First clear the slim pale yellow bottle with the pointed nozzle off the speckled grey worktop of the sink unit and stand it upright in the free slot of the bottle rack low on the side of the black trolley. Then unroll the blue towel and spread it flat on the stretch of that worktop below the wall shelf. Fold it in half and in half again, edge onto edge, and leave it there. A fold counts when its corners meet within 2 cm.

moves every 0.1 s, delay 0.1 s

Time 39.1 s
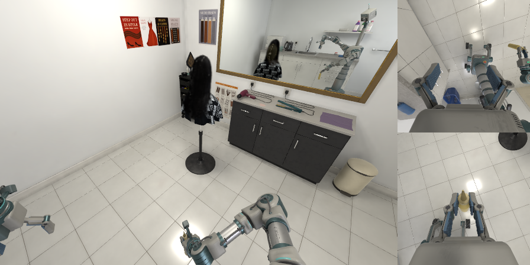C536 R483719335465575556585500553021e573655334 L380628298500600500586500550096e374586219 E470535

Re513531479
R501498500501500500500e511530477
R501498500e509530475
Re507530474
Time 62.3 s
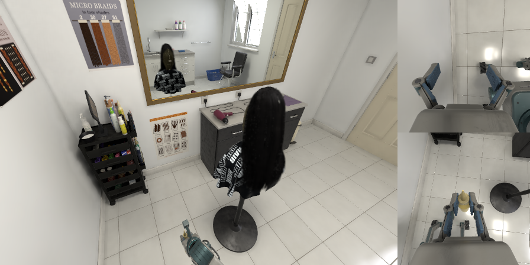C535 R483719336465574557585500553021e562709263 L402768252470588537592517535096e450701161 E470535

B500500488
B500500489
B500500490
B500500492
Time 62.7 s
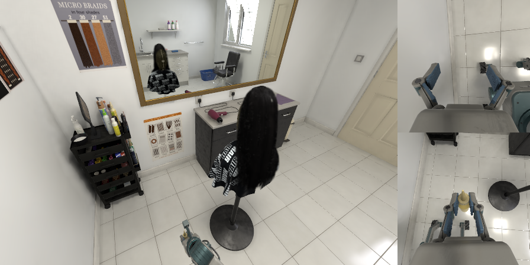C535 R483719336465574557585500553021e562709263 L402768252470588537592517535096e450701161 E470535

B500500493
B500500494
B500500495
hold
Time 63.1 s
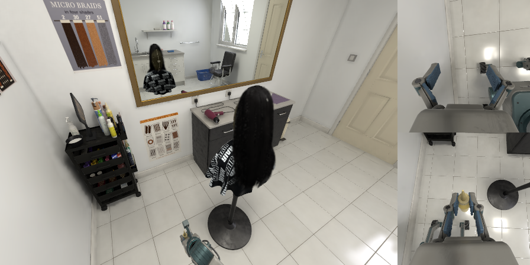C535 R483719336465574557585500553021e562709263 L402768252470588537592517535096e449701161 E470535

B500500499
hold
hold
E509502
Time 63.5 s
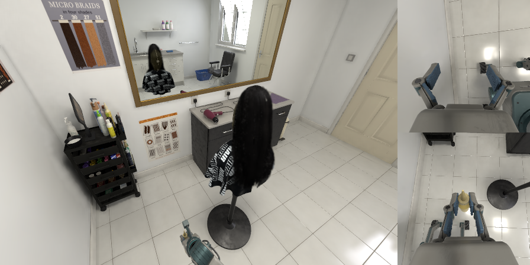C535 R483719336465574557585500553021e562709263 L402768252470588537592517535096e449701161 E470535

E533507
E564515
E590521
E599523
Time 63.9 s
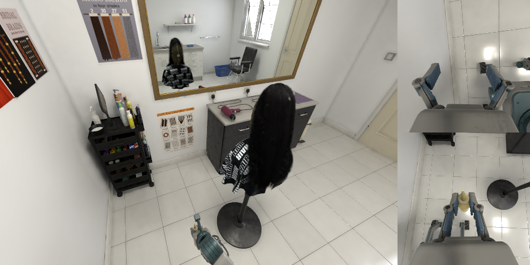C537 R495718338472574561590500543021e566709255 L405767263474588540596517524096e442701167 E476537

E587520
E556513
hold
hold
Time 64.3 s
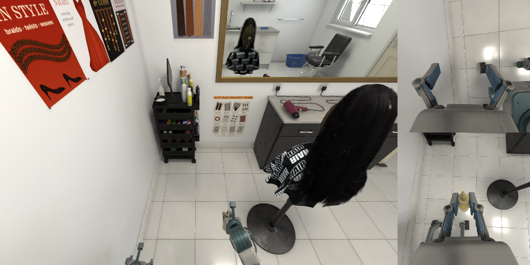C542 R536716332496574567600500506021e571707230 L425765296491588546598517488096e424699193 E498542

hold
hold
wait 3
B500500497
B500500493
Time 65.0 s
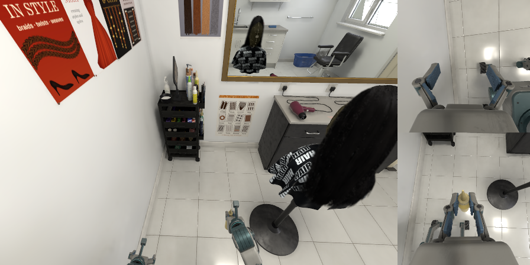C542 R540716331498574567600500503021e571707227 L427765298492588547597517484096e423699196 E500542

B500500491
hold
B503500499
B507500500
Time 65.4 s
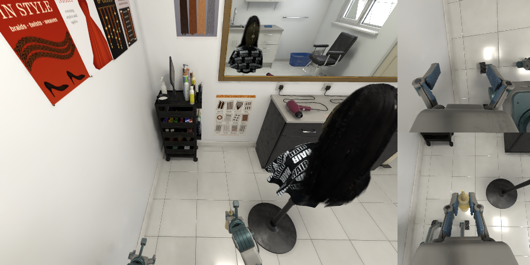C542 R539716331498574567600500503021e571707227 L427765298492588547597517484096e423699196 E500542

B513500500
B519500500
B526500501
B531500501
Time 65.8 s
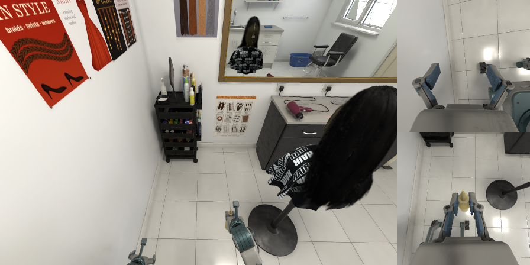C542 R540716331498574567600500503021e571707228 L427765299492588547597517484096e423699196 E500542

B536500500
B540500500
B546500500
B550500500
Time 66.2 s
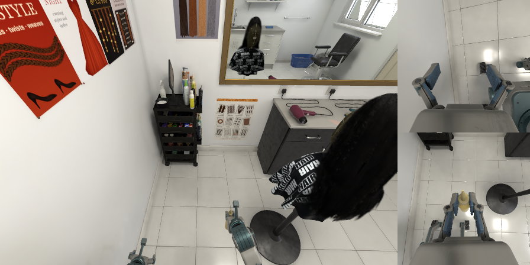C542 R540716331498574567600500503021e571707228 L427765299492588547597517484096e423699196 E500542

B554500501
B558500501
B562500500
B565500500
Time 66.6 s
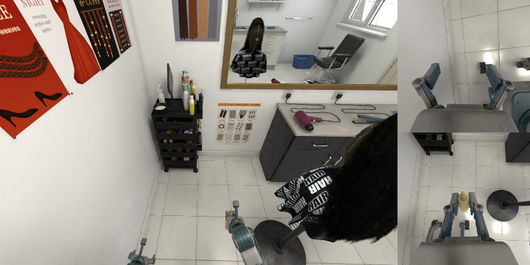C542 R540716331498574567600500503021e571707228 L427765298492588547597517484096e423699196 E500542

B568500501
B570500501
B572500501
B573500500
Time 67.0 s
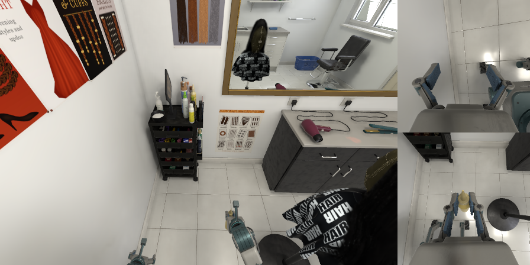C542 R540716331498574567600500503021e571707227 L427765298492588547597517484096e423699196 E500542

B574500500
B574500501
B574500501
B574500501
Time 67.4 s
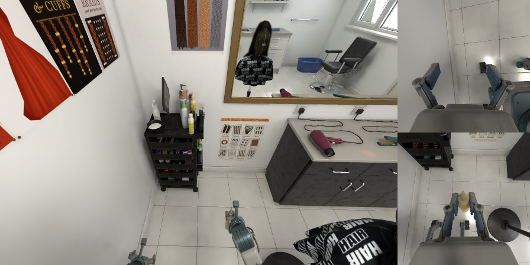C542 R540716331498574567600500503021e571707227 L427765298492588547597517484096e423699196 E500542

B574500500
B572500500
B569500501
B568500501
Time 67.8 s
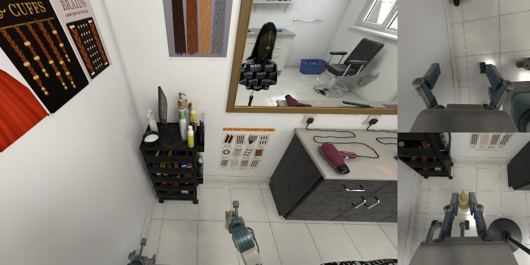C542 R540716330498574567600500503021e572707230 L427765298492588547597517484096e423699199 E500542

B566500500
B562500500
B559500501
B554500501
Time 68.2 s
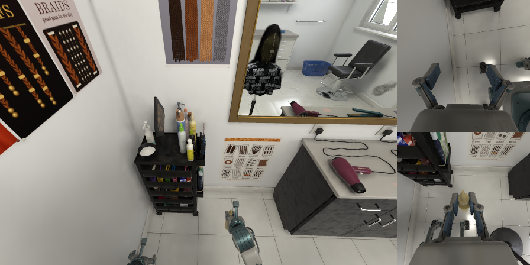C542 R540716330498574567600500503021e571707227 L427765298492588546597517484096e423699195 E500542

B551500500
B546500500
B541500500
B536500501
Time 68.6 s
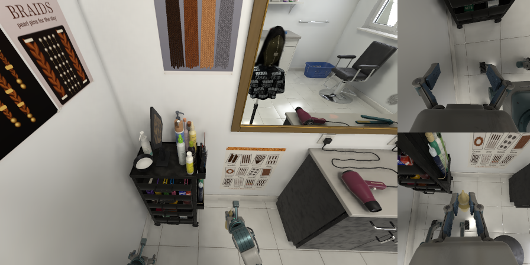C543 R540716330498574567600500503021e571707226 L427765298492588546597517484096e423699195 E500542

B531500501
B526500500
B520500500
B514500500
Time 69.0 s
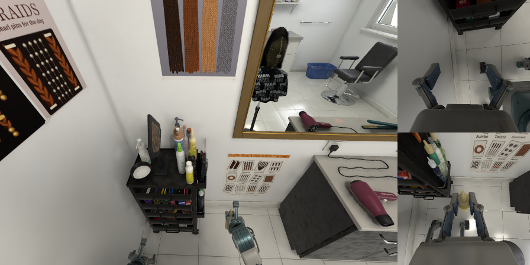C542 R540716330498574567600500503021e572707227 L427765298492588546597517484096e423699195 E500542

B508500500
B503500499
B500500496
B499500492
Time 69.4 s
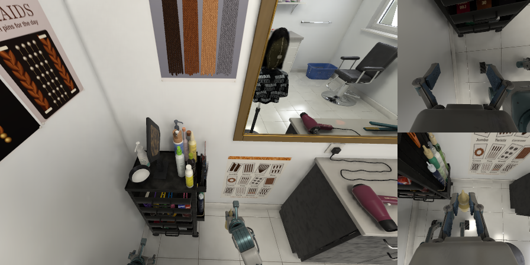C542 R540716330498574567600500503021e572707226 L427765298492588546597517484096e423699195 E500542

B500500491
hold
hold
hold
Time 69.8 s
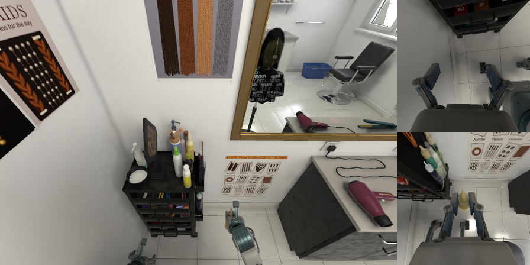C542 R540716331498574567600500503021e571707227 L427765298492588547597517484096e423699196 E500542

hold
R500500499 L500500499
R500506499e496507499 L500506499e499506501
R500513499e493515498 L500513498e498513501
